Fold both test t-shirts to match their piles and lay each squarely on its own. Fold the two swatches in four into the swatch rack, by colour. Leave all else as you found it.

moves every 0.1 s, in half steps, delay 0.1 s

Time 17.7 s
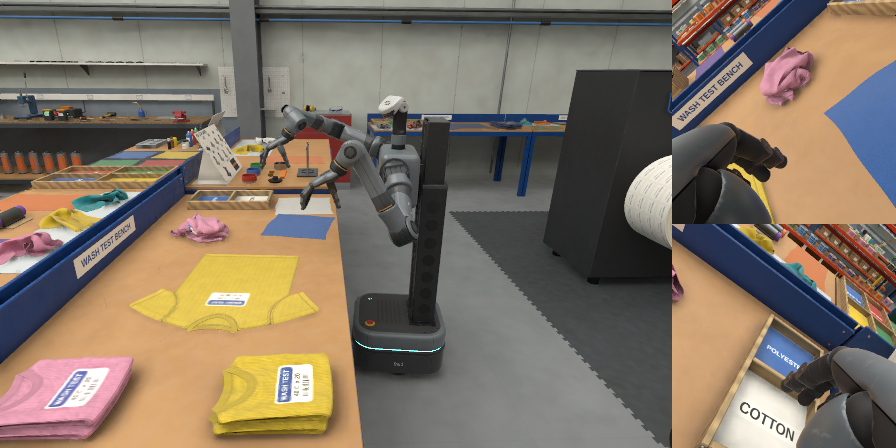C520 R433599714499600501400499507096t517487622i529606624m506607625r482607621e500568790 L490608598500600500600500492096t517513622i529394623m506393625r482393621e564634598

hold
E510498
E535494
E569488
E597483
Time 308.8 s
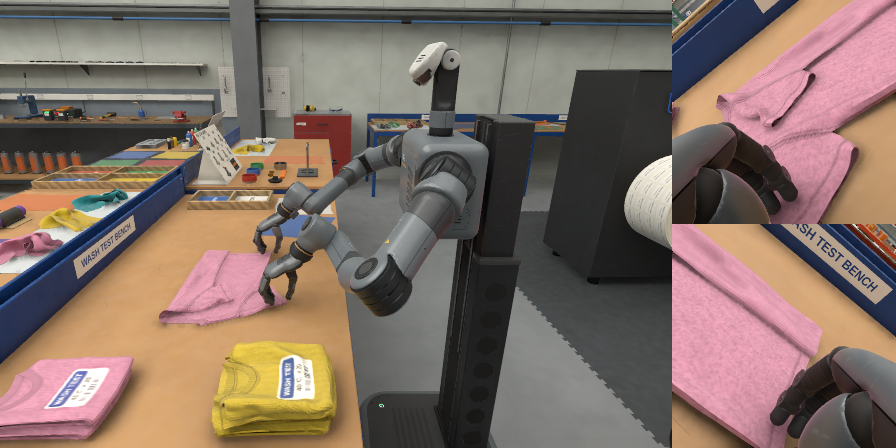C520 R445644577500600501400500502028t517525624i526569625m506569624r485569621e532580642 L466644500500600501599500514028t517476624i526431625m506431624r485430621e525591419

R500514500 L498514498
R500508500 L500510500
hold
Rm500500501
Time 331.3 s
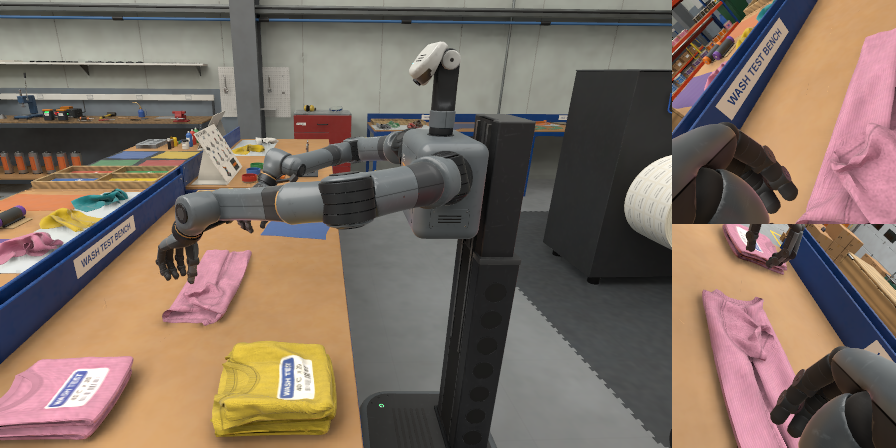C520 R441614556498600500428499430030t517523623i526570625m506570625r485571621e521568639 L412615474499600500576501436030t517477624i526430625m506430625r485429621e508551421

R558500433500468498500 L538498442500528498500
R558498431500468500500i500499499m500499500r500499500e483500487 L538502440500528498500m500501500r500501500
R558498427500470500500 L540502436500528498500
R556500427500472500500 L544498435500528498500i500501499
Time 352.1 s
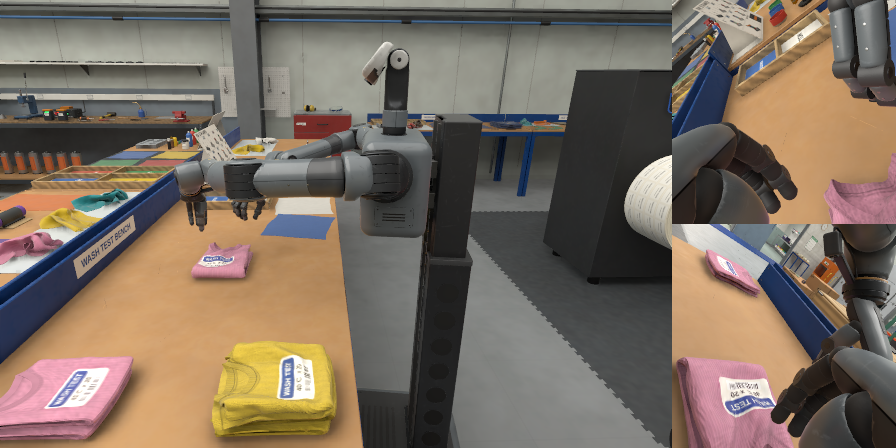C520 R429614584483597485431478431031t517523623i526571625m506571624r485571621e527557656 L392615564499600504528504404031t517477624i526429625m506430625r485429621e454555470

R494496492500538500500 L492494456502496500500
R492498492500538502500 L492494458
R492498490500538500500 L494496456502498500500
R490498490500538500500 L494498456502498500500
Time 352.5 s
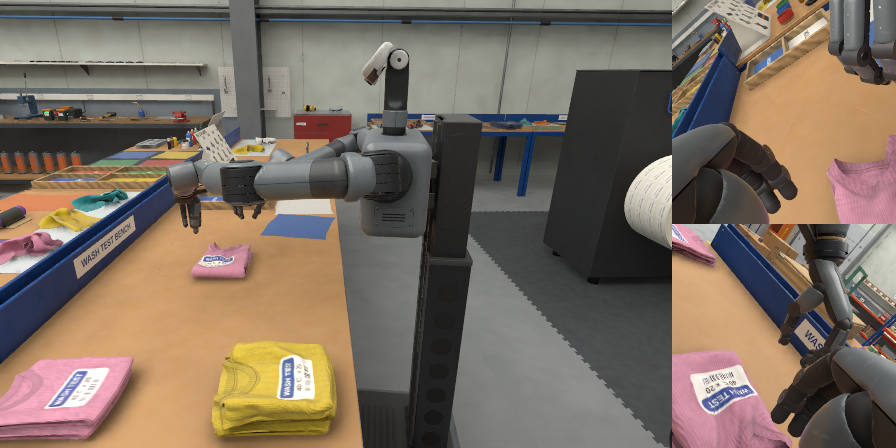C520 R428614583481598490416479450031t517523623i526571625m506571624r485571621e528562655 L391614556498600505530505405031t517477624i526429625m506430625r485429621e454555463

R487498489500538502500t500499500m500501500r500501500 L492496456
R485498487500538502500 L492494456500496500500e509488466
R483498485500538500500 L494496454502496500500
R481496485500538500500 L494496454
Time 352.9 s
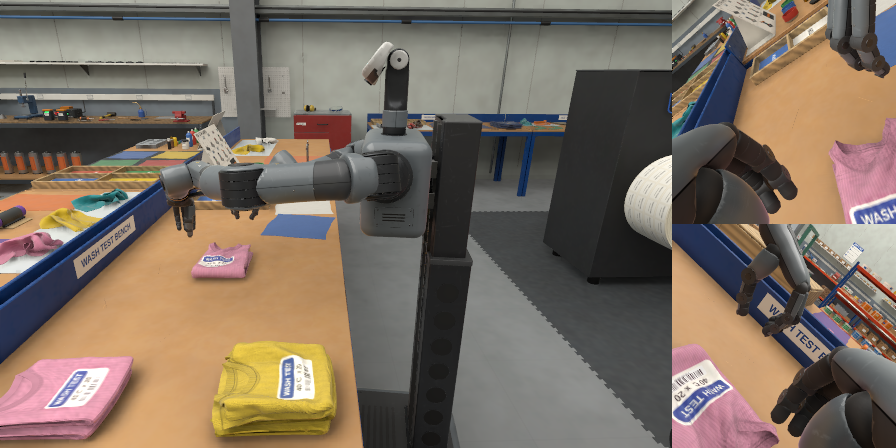C520 R425613581479598495405478477032t517523623i526571625m506571624r485571621e524575652 L390613547498600506532506405031t517477624i526429625m506430625r485429621e456554456

R481498483500538500500 L492496452502498500500
R481500481502538500500 L490496454
R481498481502538500500 L490496456500496500500
R479498483500536500500 L492498458500496500500
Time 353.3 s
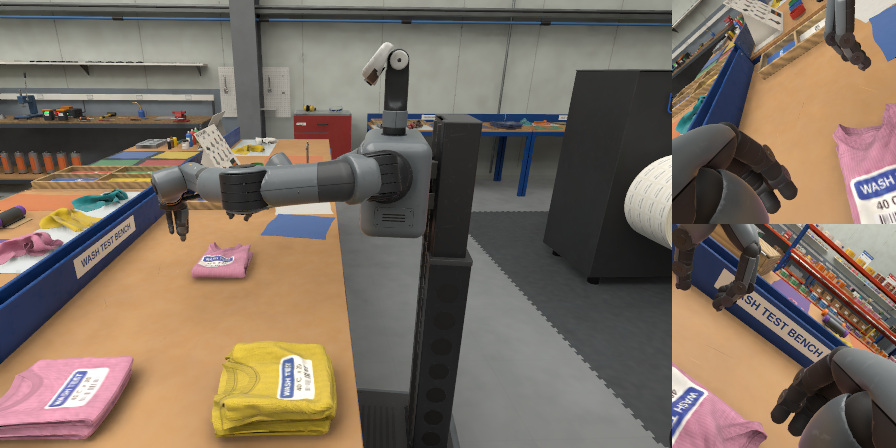C520 R421613578478598501402478505032t517522623i526571625m506571624r485572621e513586645 L388612537497600508534508406031t517477624i526429625m506430625r485429621e458554448

R479498483500536500500 L492498460502498502500
R483500485502530500500 L495500466502498502500e509494478
R487502487502520500500 L497500474
R494502494500510500500
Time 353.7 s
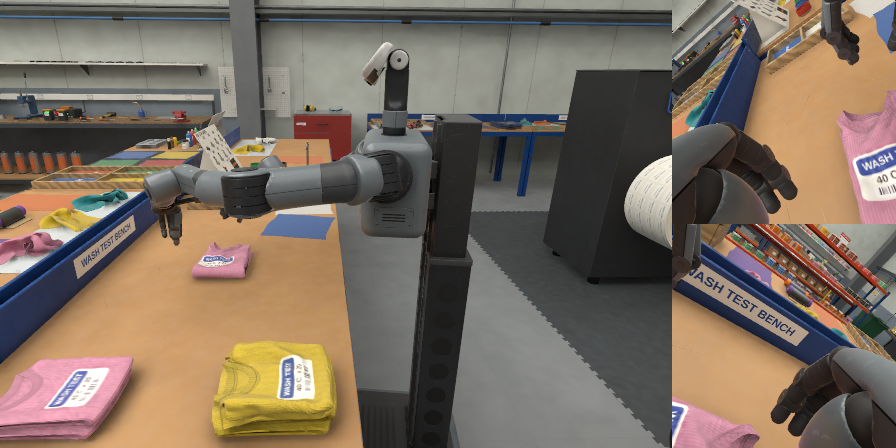C520 R417612574480598507407478530032t517522623i526571625m506572624r485572621e502592636 L386612528496600509536510407031t517477624i526429625m506430625r485429621e461554443

L502500498
hold
R500498500
hold
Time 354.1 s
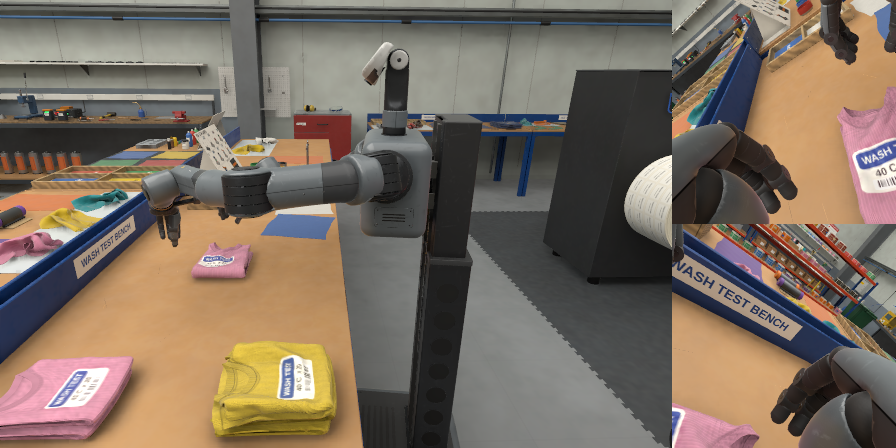C520 R416613574480598508409479534032t517522623i526571625m506572624r485572621e500593634 L386612527496600509536509407031t517477624i526429625m506430625r485429621e461553442

R500500498 B500500496
B499500489
B499500479
R502500504 L500498504 B498500470
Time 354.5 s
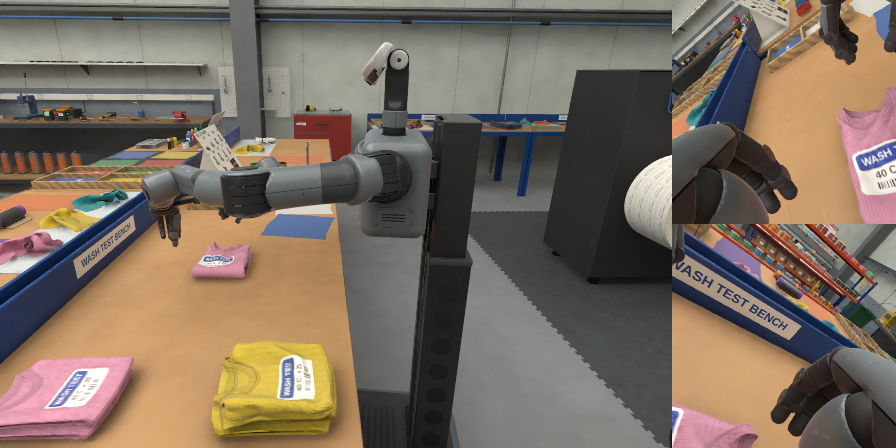C520 R416613575480598508409478535032t517522623i526571625m506572624r485572621e502593634 L386612528496600509535509407031t517477624i526429625m506430625r485429621e460553443

B497500463
L500500504 B497500456
R502498502 L502500502 B497500450
B496500443
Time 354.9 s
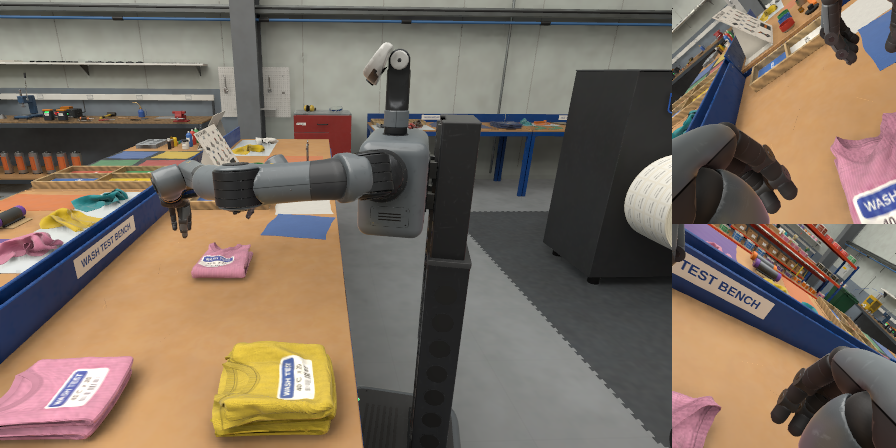C520 R423613589481598510413478545032t517522623i526571625m506572624r485572621e515593639 L388612546497600509525509404031t517477624i526429625m506430625r485429621e453554454

R500500502500502500500 B496500438
L502498501 B495500432
B495500427
B495500423
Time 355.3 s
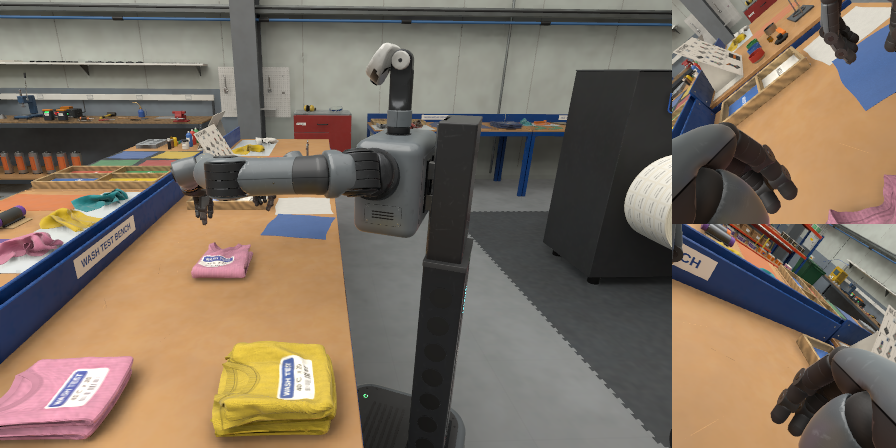C520 R439613612484598514423479560032t517522623i526571625m506572624r485572621e538593644 L397612576499600509506509401031t517477624i526429625m506430625r485429621e443554473

L501500502 B495500420
L501500502 B494500417
R503500501 B494501416
B494501416
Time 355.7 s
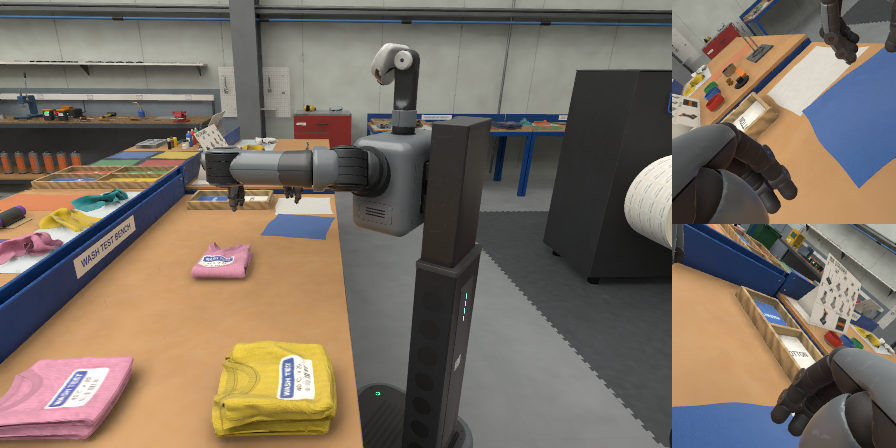C520 R464613636487598517440479577032t517522623i526571625m506572624r485572621e568593644 L415612612501600509483509402031t517477624i526429625m506430625r485429621e436554501

B495501416
B495501418
B494501420
B494501423
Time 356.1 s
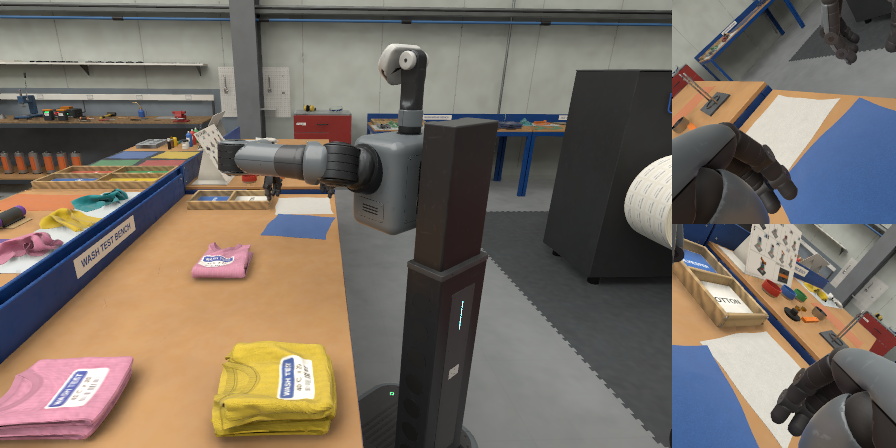C520 R498613655492598520461479589032t517522623i526571625m506572624r485572621e600593636 L444612643503600509459509409031t517477624i526429625m506430625r485429621e435554531

B495501427
B496500432
L498500499 B496500437
R496500500 B496500443
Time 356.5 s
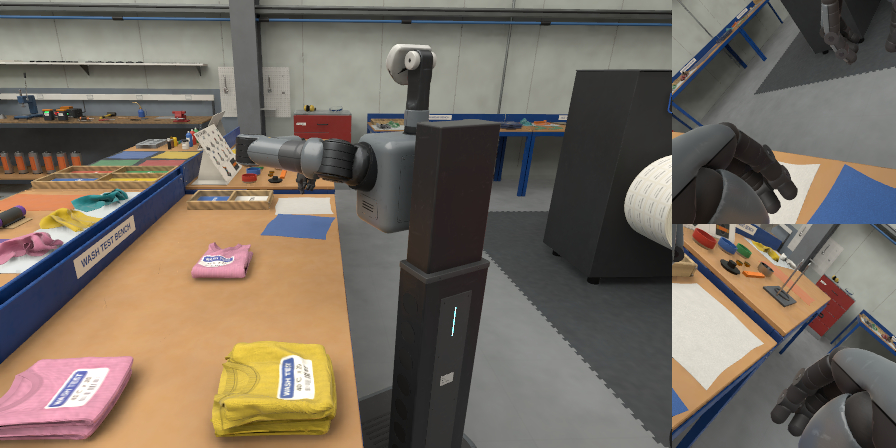C520 R530613663496598521482478596032t517522623i526571625m506572624r485572621e625593622 L475612664505600508440509421031t517477624i526429625m506430625r485429621e442554556

B497500449
B497500455
L498500499 B497500462
L496500499 B498500470
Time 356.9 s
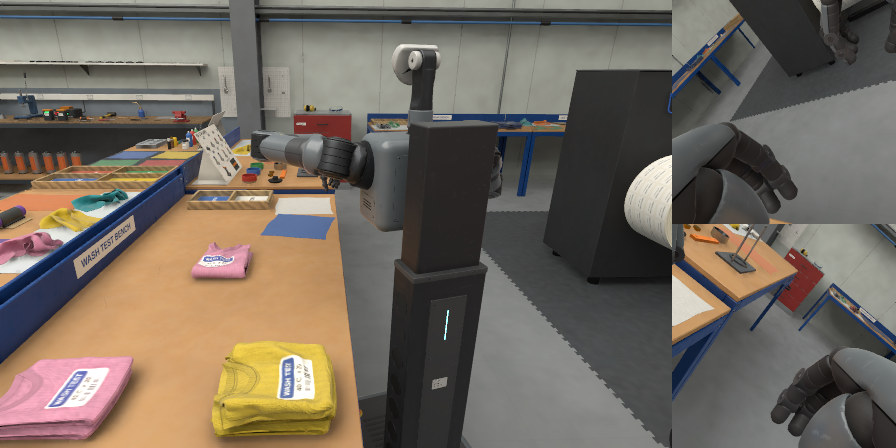C520 R553613665500598522497479598032t517522623i526571625m506572624r485572621e641593610 L499612675506600507428509431031t517477624i526429625m506430625r485429621e449553573

B499500479
R496500499 B499500487
L496502499
R498498499500498500500 B495500499
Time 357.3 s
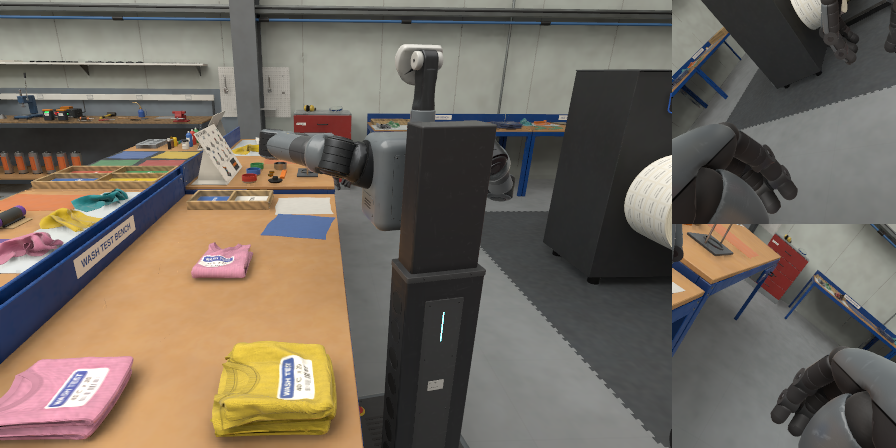C520 R563613665501598521504479598032t517522623i526571625m506572624r485572621e647593603 L510612678507600506423509437031t517477624i526429625m506430625r485429621e453554580

B485500501
L501496496 B473500501
B463500502
B455500502
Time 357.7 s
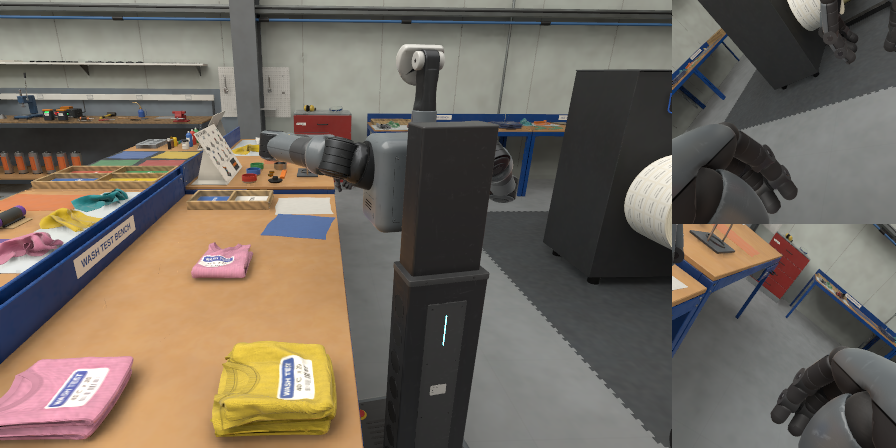C520 R565613660501598521503479598032t517522623i526571625m506572624r485572621e649593597 L511613673507600506423509437031t517477624i526429625m506430625r485429621e455554574

B447500502
B441500502
B436500501
B433500501
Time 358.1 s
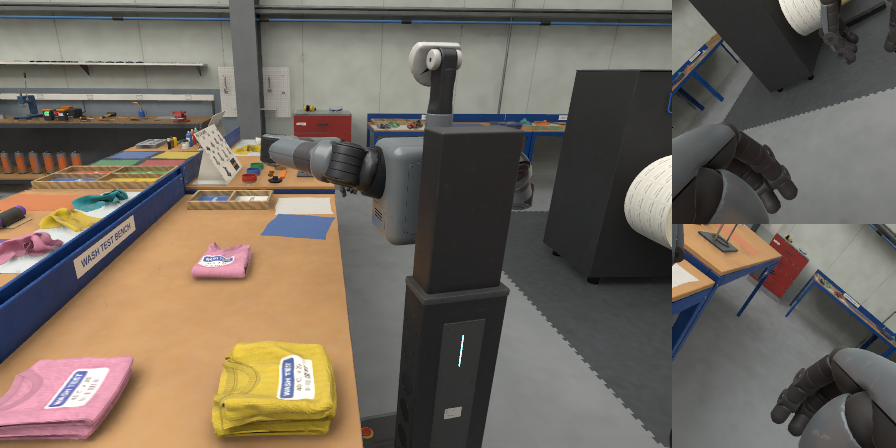C520 R569613637501598521503479598032t517522623i526571625m506572624r485572621e654593576 L516612650507600506423509437031t517477624i526429625m506430625r485429621e459554552

B432500501
B434500501
B438500501
B442500501
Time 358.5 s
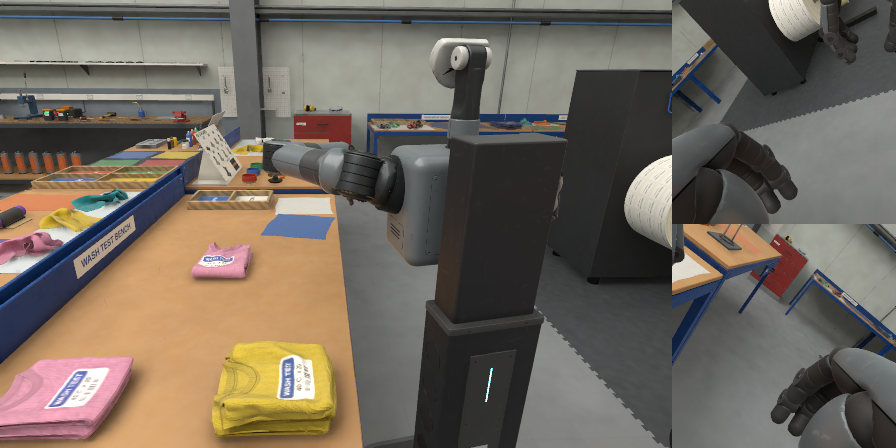C520 R576612608501598522503478598032t517522623i526571625m506572624r485572621e660593548 L522612621507600507423509436031t517477624i526429625m506430625r485429621e466554524

B449500501
B457500500
B466500500
B477500500
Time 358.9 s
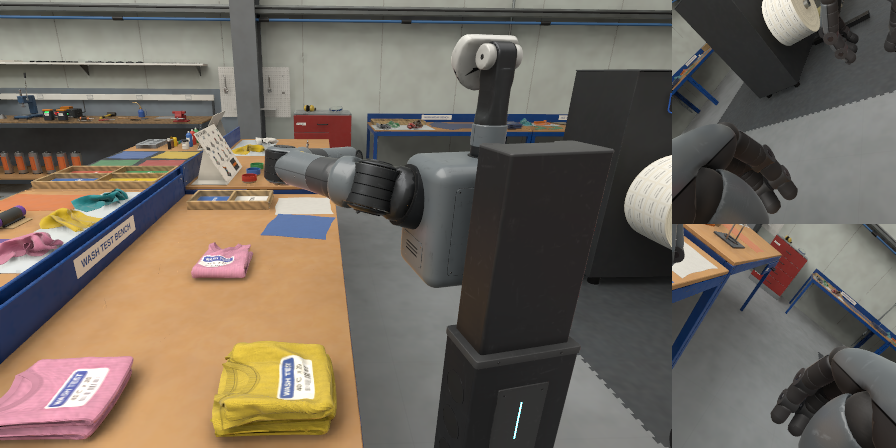C520 R581612586501598522503478598032t517522623i526571625m506572624r485572621e665593526 L527612599507600507423510436031t517477624i526429625m506430625r485429621e471554502

B488500500
B497500502
B503500508
B506500518
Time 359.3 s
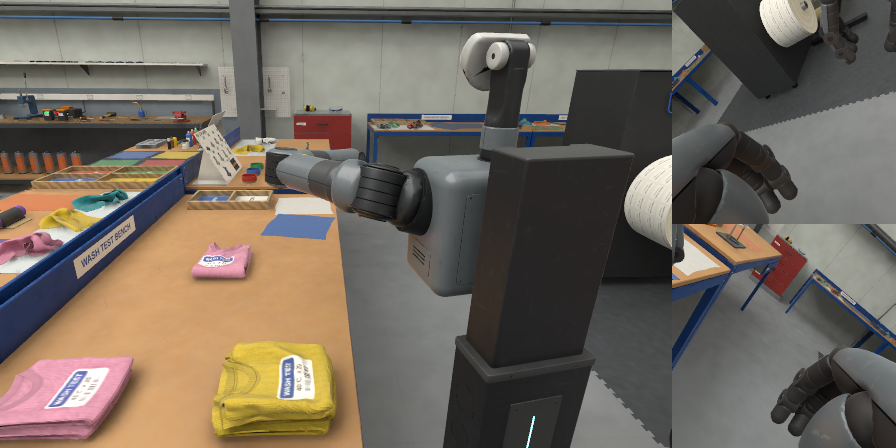C520 R582612580501598522502478598032t517522623i526571625m506572624r485572621e666593520 L528612593507600507424509436031t517477624i526429625m506430625r485429621e472554495

B509500529
R496500499 L496500499 B511500539
R494500500 B514501548
L496502500 B516501556
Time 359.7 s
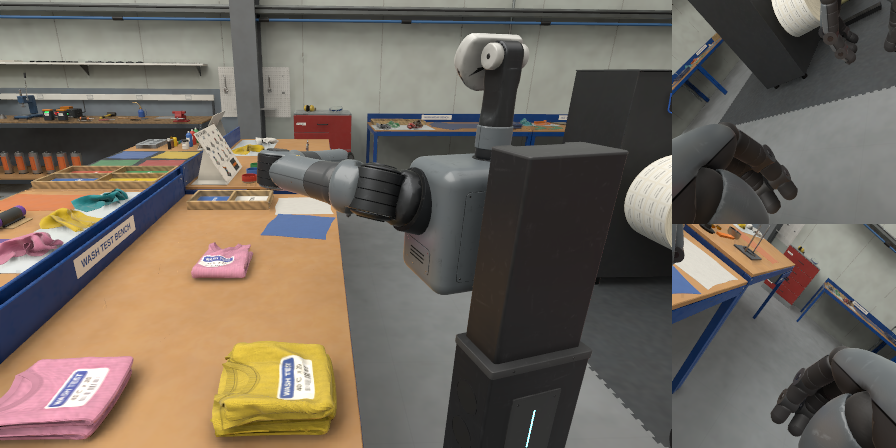C520 R569613583499598522495478598032t517522623i526571625m506572624r485572621e658593530 L515612592506600507429509430031t517477624i526429625m506430625r485429621e467554490

B518501563
R498500499 B519501568
L499498497 B521502573
B522502576
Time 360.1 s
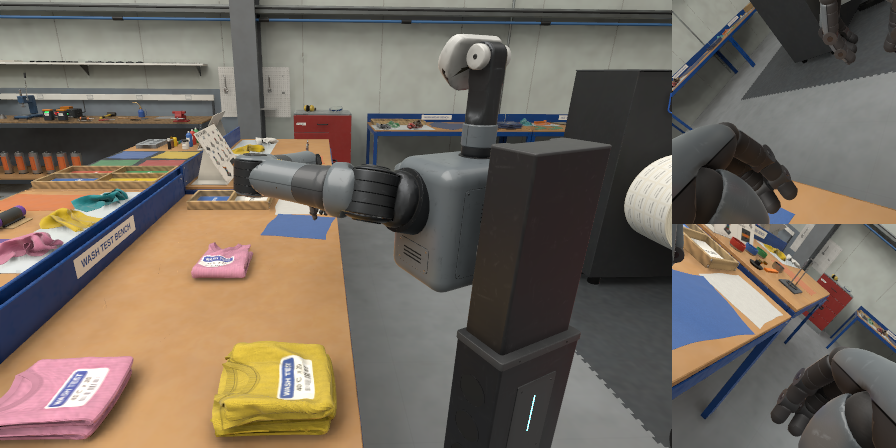C520 R539613586495598521477479595032t517522623i526571625m506572624r485572621e636593549 L484612584505600508443509418031t517477624i526429625m506430625r485429621e456554474

L497500498 B523502578
R498500499 B523502579
B523502579
B523502578
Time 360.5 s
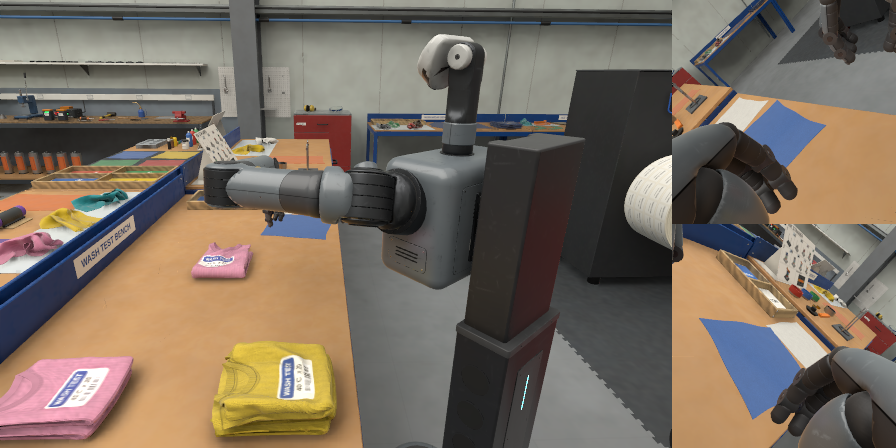C520 R496613579490598519452479585032t517522623i526571625m506572624r485572621e595593572 L443612562503600509467509406031t517477624i526429625m506430625r485429621e445554446

B522502575
L502500499500498500500 B521502572
B519501566
L503498501500500500500 B517501559
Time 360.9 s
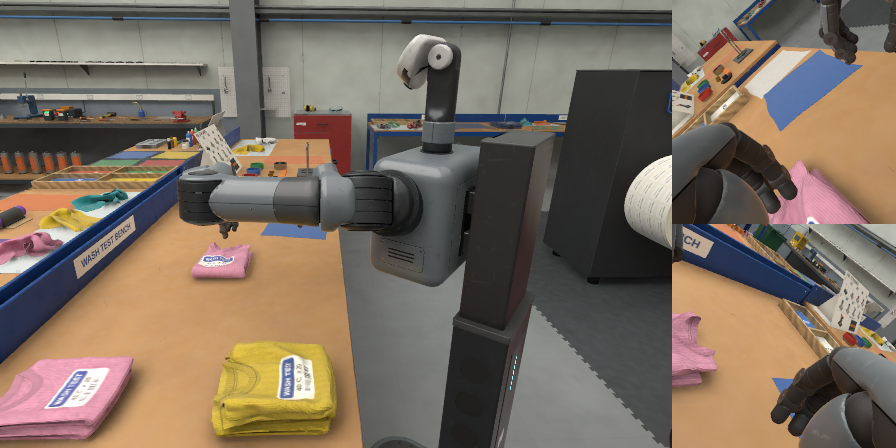C520 R466613567486598516436479574032t517522623i526571625m506572624r485572621e569593579 L418612540501600509487509401031t517477624i526429625m506430625r485429621e443554430

B515501553
B513501546
R503498501 B511501537
L501498502 B508501527
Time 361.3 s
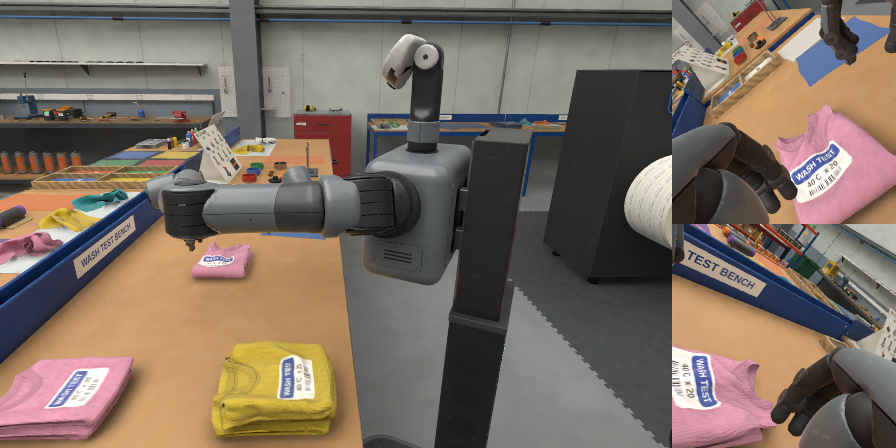C520 R444613552484598514425479562032t517522623i526571625m506572624r485572621e544593581 L401612518499600509504509401031t517477624i526429625m506430625r485429621e444554413

R503500503 B505501517
Re501492504 L504498505 B502500507
hold
R503498501
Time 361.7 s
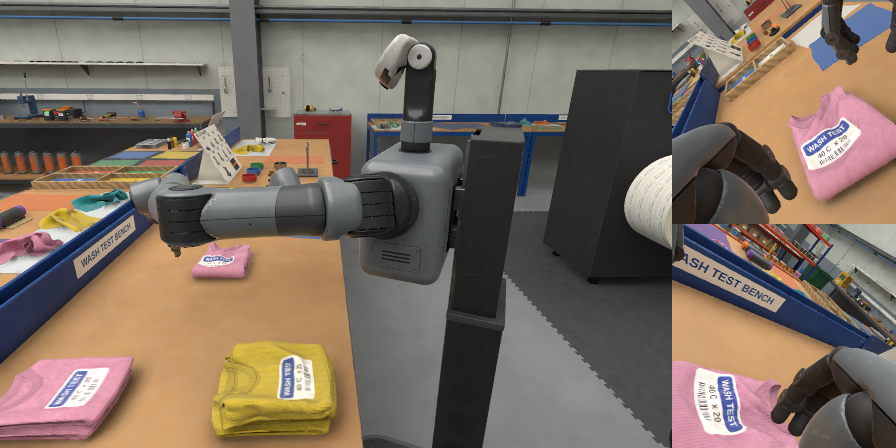C520 R437613547483598513421479558032t517522623i526571625m506572624r485572621e535592582 L396612510499600509509510401031t517477624i526429625m506430625r485429621e444554408

hold
hold
R492506494500506500500i500501500 L500508513
R485514488499512498500 L503516528500502500500t500501500m500499500r500499500
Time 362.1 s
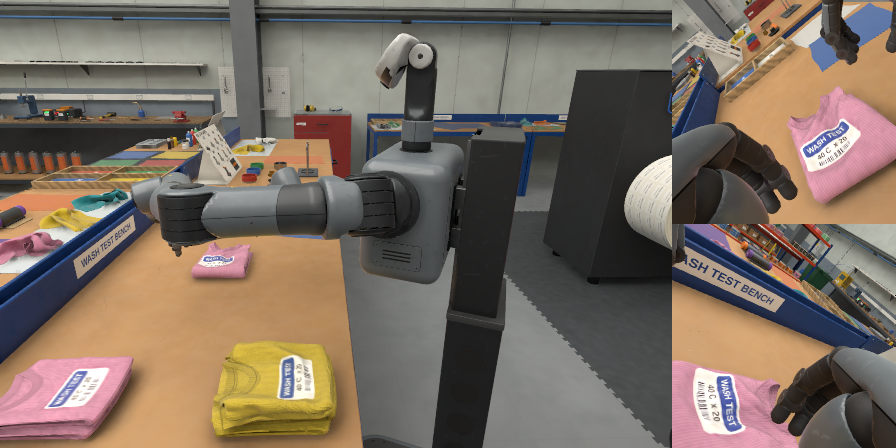C520 R437613547483598513422479558032t517522623i526571625m506572624r485572621e535592582 L396612511499600509509509401031t517477624i526429625m506430625r485429621e444553409

R479526482497518499500 L504528543502504499500
R473534477497524499500 L501534554502504499500
R471534476499526498500 L502536556503504501500
R473534477499526498500t500499500r500501500 L505536553503504501500t500501500i500499500
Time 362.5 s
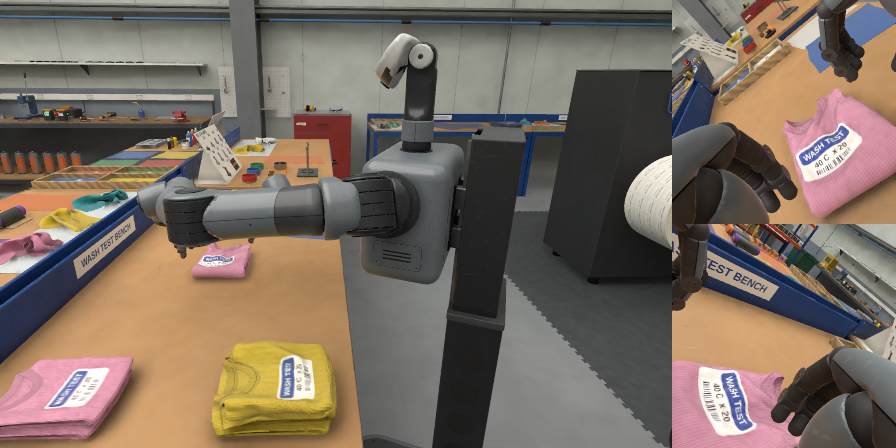C520 R432619543486598514431480570033t517522623i526572625m506572624r485572621e525597573 L397619521500599510507510401032t517477624i526429625m506429625r485429621e444559420

R478534480499526498500 L505536547503504501500
R482536485497526499500 L506534542503504501500m500499500r500499500
R485534488497526499500 L505532534503504501500
R488534489497524499500 L502532525502504499500e507516534
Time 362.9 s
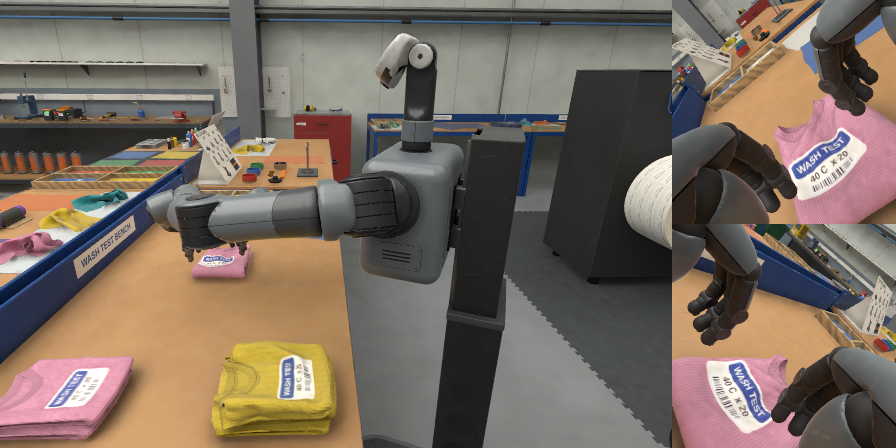C520 R428625539490598515444482581033t516522623i526572625m506572624r485572621e519600566 L397626530500599512504512401033t516478624i526428625m506428625r485428621e444564428

R492534490499520498500e480506473 L499534517502504499500
R495536491499514498500 L500534513
R496534495500508500500 L503532508
R499536496 L502532506
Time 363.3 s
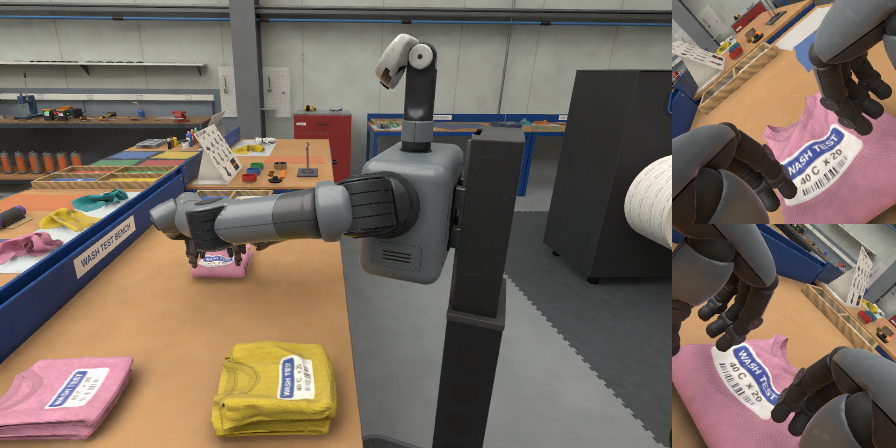C520 R426633537494599515457484589033t516522623i526572625m506572624r485572621e514602559 L398633534501599513501513401033t516478624i526428625m506428625r485428621e446568435

R501534496 L502532506
R501530496 L501530504
R501524497 L501528502
R502520499 L500524500
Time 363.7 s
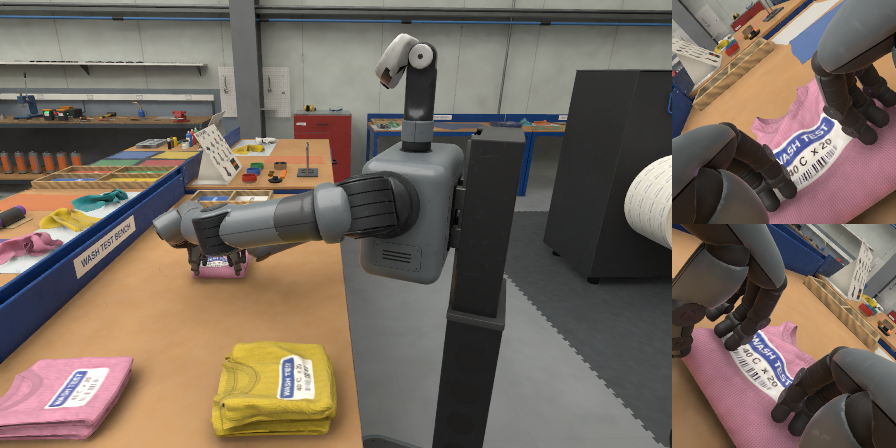C520 R426640537494599515458484589033t516522623i526572625m506572624r485572621e515604557 L398640535501599513501513401033t516478624i526428625m506428625r485428621e448572438

R502518499 L500518500
R502516499 L500514500
R500512500 L500512500
R499508498m500501500 L500510500
